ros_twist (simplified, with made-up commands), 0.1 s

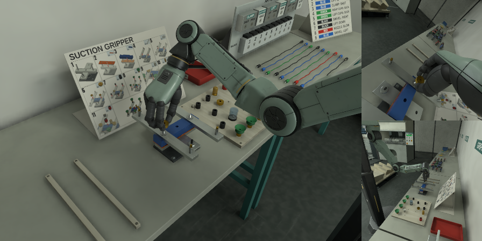R 385 -488 127, 3 1 -100, 86 50 3, 21, tips 19 36 148, 31 75 150, 8 76 149, -13 52 68. Base. Camera 611 142 669, -32 -71 -62, -93 36 6

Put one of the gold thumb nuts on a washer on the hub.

twist: {linear: {x: -0.006, y: 0.002, z: -0.010}, angular: {x: 0.00, y: 0.00, z: 0.00}}
gripper: {position: 0.006}
thumb: {thumb_x: 0.000, thumb_y: 0.000, thumb_z: 0.000}
index: {index_x: 0.000, index_y: 0.000, index_z: 0.000}
middle: {middle_x: 0.000, middle_y: 0.000, middle_z: 0.000}
ring: {ring_x: 0.000, ring_y: 0.000, ring_z: 0.000}
cmd_vel: {linear: {x: 0.000, y: 0.000}, angular: {z: 0.00}}
